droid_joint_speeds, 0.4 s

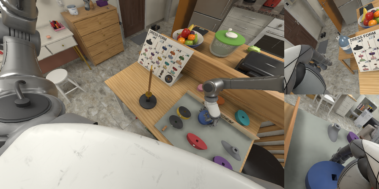R joints 79 54 -117 90 -76 80 13, 445 -325 35, -3 -2 -100, -85 -53 4, 79, tips 11 4 133, 25 98 136, 7 100 136, -10 43 72. L joints 59 69 -8 121 77 -112 50, 570 361 524, 0 0 -100, -100 0 0, 104, tips 9 10 133, 25 -112 135, 7 -113 135, -11 -113 131. Torso joints 818. Base. Camera 121 21 661, 49 16 -86, 31 -95 0

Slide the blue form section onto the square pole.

[-0.03, -0.02, 0.00, -0.03, -0.01, -0.02, -0.01, 0.38, 0.000, 0.000, 0.000, 0.000, 0.000, 0.000, 0.000, 0.000, 0.000, 0.000, 0.000, 0.000, 0.00, 0.00, 0.00, 0.00, 0.00, 0.00, 0.00, 0.00, 0.000, 0.000, 0.000, 0.000, 0.000, 0.000, 0.000, 0.000, 0.000, 0.000, 0.000, 0.000, 0.000, 0.000, 0.000, 0.000]
